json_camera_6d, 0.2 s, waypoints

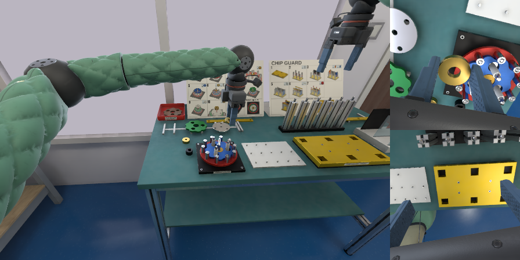R 492 -219 566, 0 84 54, 97 -13 19, 110. L 139 -44 621, 0 83 55, 6 55 -83, 39. Base. Camera 425, 0 -84 -54
{"right": {"position": [0.492, -0.219, 0.566], "rotation": [-0.229, -0.527, 0.818, 0.973, -0.126, 0.191], "gripper": 0.110}, "left": {"position": [0.139, -0.044, 0.621], "rotation": [0.998, -0.033, 0.049, 0.059, 0.552, -0.831], "gripper": 0.039}, "base": [0.000, 0.000, 0.000]}

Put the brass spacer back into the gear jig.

{"right": {"position": [0.492, -0.219, 0.566], "rotation": [-0.229, -0.527, 0.818, 0.973, -0.127, 0.191], "gripper": 0.110}, "left": {"position": [0.112, -0.023, 0.582], "rotation": [0.998, -0.031, 0.050, 0.059, 0.545, -0.837], "gripper": 0.026}, "base": [0.000, 0.000, 0.000]}
